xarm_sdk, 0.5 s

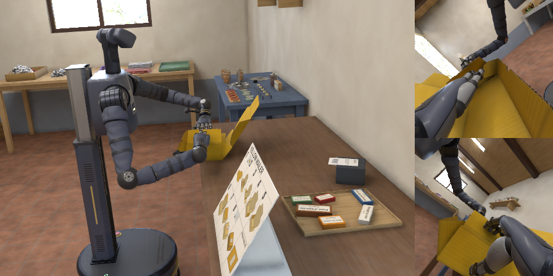R 426 -78 853, 10 78 -61, 7 61 79, 85, tips 15 -2 125, 21 98 124, 4 99 125, -13 96 122, -28 96 107. L 443 107 828, -5 -37 -93, 11 92 -37, 30, tips 56 -104 75, 26 -143 97, 5 -154 102, -18 -145 98, -40 -123 85. Base. Camera 386 -2010 1517, 4 95 -31, 100 -6 -6
right.set_servo_cartesian([425.8, -77.6, 852.7, 127.9, 0.2, 173.1])
right.set_gripper_position(753)
right.move_thumb(14.8, -1.8, 124.7)
right.move_index(21.4, 97.8, 124.3)
right.move_middle(3.8, 98.6, 124.9)
right.move_ring(-12.6, 96.4, 121.5)
right.move_little(-27.8, 95.7, 106.7)
left.set_servo_cartesian([443.5, 107.3, 827.7, -158.0, -0.1, 173.0])
left.set_gripper_position(262)
left.move_thumb(55.6, -103.8, 74.7)
left.move_index(26.4, -143.0, 96.7)
left.move_middle(4.6, -153.8, 101.9)
left.move_ring(-17.5, -144.5, 97.6)
left.move_little(-39.5, -122.7, 85.5)
base.move(0.0, 0.0, 0.0)

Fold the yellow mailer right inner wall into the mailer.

right.set_servo_cartesian([426.6, -77.4, 851.9, 128.2, 0.2, 173.1])
right.set_gripper_position(740)
right.move_thumb(15.0, -2.3, 124.6)
right.move_index(20.9, 96.8, 124.8)
right.move_middle(3.6, 96.6, 125.9)
right.move_ring(-12.6, 96.0, 121.7)
right.move_little(-28.1, 97.1, 106.5)
left.set_servo_cartesian([398.1, 112.8, 892.6, -172.0, 3.9, 173.4])
left.set_gripper_position(261)
left.move_thumb(55.4, -103.9, 74.6)
left.move_index(26.3, -143.0, 96.7)
left.move_middle(4.7, -153.2, 101.2)
left.move_ring(-17.5, -144.6, 97.5)
base.move(0.1, 0.0, 0.0)
